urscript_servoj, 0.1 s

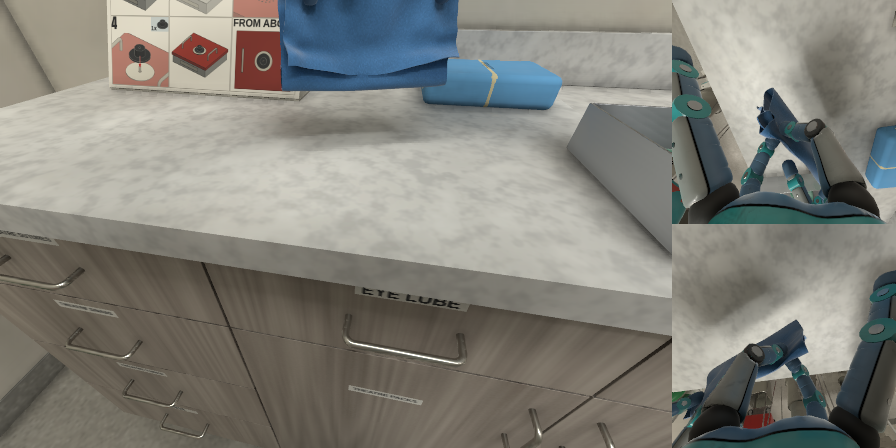R joints 93 31 -67 66 -88 100 30, 541 -102 163, -1 -2 -100, -91 -42 2, 0, tips 0 -4 122, 97 0 107, 0 9 119, -95 0 109. L joints 103 25 -80 66 -76 91 87, 511 29 164, 0 2 -100, 91 42 1, 0, tips 0 2 120, 99 0 106, 0 -12 120, -101 0 104. Torso joints 482. Base. Head 0 39. Camera 163 0 166, 78 0 -63, 0 -100 0
servoj([1.6188, 0.5337, -1.1644, 1.1567, -1.5377, 1.7427, 0.5180]) # right
rq_move(255) # right
set_thumb([0.000, -0.004, 0.122]) # right
set_index([0.097, 0.000, 0.107]) # right
set_middle([0.000, 0.009, 0.119]) # right
set_ring([-0.095, 0.000, 0.109]) # right
servoj([1.7893, 0.4332, -1.3960, 1.1602, -1.3309, 1.5872, 1.5201]) # left
rq_move(254) # left
set_thumb([0.000, 0.002, 0.120]) # left
set_index([0.099, 0.000, 0.106]) # left
set_middle([0.000, -0.012, 0.120]) # left
set_ring([-0.101, 0.000, 0.104]) # left
set_torso([0.482])
set_base([0.000, 0.000, 0.0000])
set_head([0.0014, 0.6798])

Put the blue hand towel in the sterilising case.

servoj([1.6069, 0.6033, -1.1593, 1.1646, -1.5362, 1.7517, 0.3124]) # right
set_thumb([0.000, 0.011, 0.111]) # right
set_index([0.098, 0.000, 0.107]) # right
set_middle([0.000, -0.002, 0.114]) # right
set_ring([-0.096, 0.000, 0.107]) # right
servoj([1.8325, 0.3249, -1.3974, 1.0632, -1.3108, 1.5958, 1.6833]) # left
rq_move(255) # left
set_thumb([0.000, -0.008, 0.113]) # left
set_index([0.098, 0.000, 0.107]) # left
set_middle([0.000, -0.003, 0.116]) # left
set_ring([-0.100, 0.000, 0.104]) # left
set_base([0.000, 0.000, -0.0004])
